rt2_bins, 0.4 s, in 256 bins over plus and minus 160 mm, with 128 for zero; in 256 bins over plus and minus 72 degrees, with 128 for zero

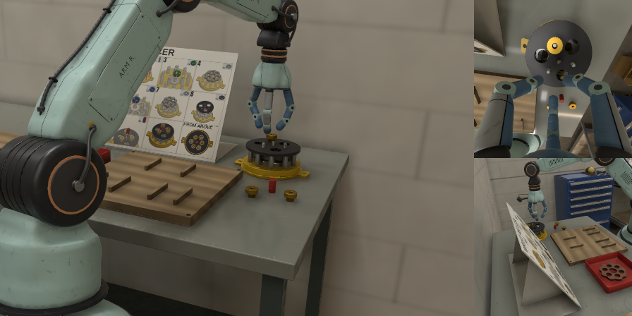R 453 -346 123, 0 0 -100, -66 -75 0, 37, tips 0 -26 147, 23 13 147, -23 14 147. Base. Camera -703 -244 409, 95 -3 -31, -1 -100 6

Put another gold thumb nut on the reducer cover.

0 77 141 113 128 128 205 188 128 128 128 128 128 128 128 128 128 128 128 128
